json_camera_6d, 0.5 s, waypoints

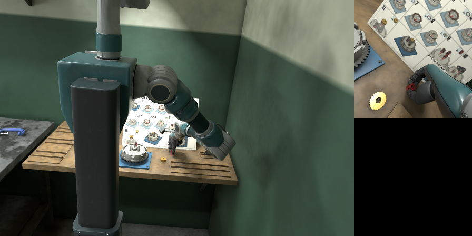R -24 181 1500, -8 92 38, -25 -39 89, 12, tips 15 35 124, 23 61 125, 6 62 125, -10 40 62, -21 39 56. Base. Camera 757, 9 -92 -38
{"arm": {"position": [-0.024, 0.181, 1.500], "rotation": [-0.965, 0.026, -0.262, -0.251, -0.385, 0.888], "gripper": 0.012, "thumb": [0.015, 0.035, 0.124], "index": [0.023, 0.061, 0.125], "middle": [0.006, 0.062, 0.125], "ring": [-0.010, 0.040, 0.062], "little": [-0.021, 0.039, 0.056]}, "base": [0.000, 0.000, 0.000]}

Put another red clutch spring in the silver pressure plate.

{"arm": {"position": [-0.023, 0.169, 1.496], "rotation": [-0.965, 0.026, -0.262, -0.251, -0.385, 0.888], "gripper": 0.000, "thumb": [0.016, 0.042, 0.122], "index": [0.023, 0.058, 0.124], "middle": [0.006, 0.058, 0.124], "ring": [-0.010, 0.040, 0.058], "little": [-0.021, 0.040, 0.052]}, "base": [0.000, 0.000, 0.000]}
